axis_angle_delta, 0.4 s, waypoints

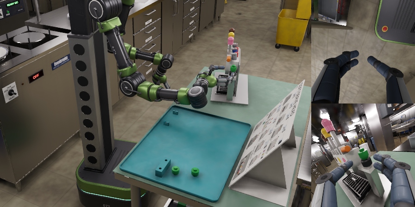R 642 -169 1066, 69 73 6, 71 -65 -29, 48, tips 0 -33 145, 12 32 147, -12 32 146. L 249 227 677, 19 1 -98, -98 -4 -19, 20, tips 0 19 145, 12 -18 147, -12 -18 147. Base. Camera 680 -1668 1772, -21 83 -51, 97 24 0

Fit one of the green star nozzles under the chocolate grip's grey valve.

right position: 2.4 2.2 0.2; rotation: 0.86 0.50 0.07 0.6; gripper: 4.8; thumb: 0.0 0.0 0.0; index: 0.0 0.0 0.0; middle: 0.0 0.0 0.0
left gripper: 2.1; thumb: 0.0 0.0 0.0; index: 0.0 0.0 0.0; middle: 0.0 0.0 0.0
base: 0.0 0.0 0.0
